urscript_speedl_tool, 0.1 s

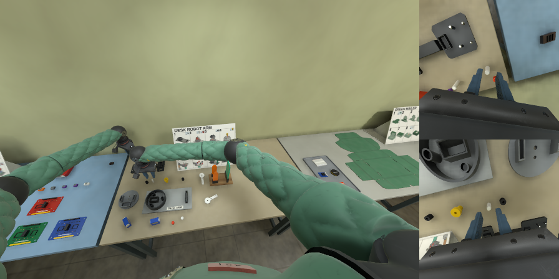R -362 771 474, 0 100 -1, -99 0 -10, 30. L -563 786 663, 0 100 0, -91 0 41, 30. Base. Camera 843, 0 69 72, 100 -1 0

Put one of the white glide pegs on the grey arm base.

speedl(in_tool([0.000, 0.006, 0.025, 0.00, 0.00, 0.00]), a=5) # right
rq_move(186) # right
speedl(in_tool([0.000, 0.000, 0.000, 0.00, 0.00, 0.00]), a=5) # left
rq_move(186) # left
set_base([0.000, 0.000, 0.00])
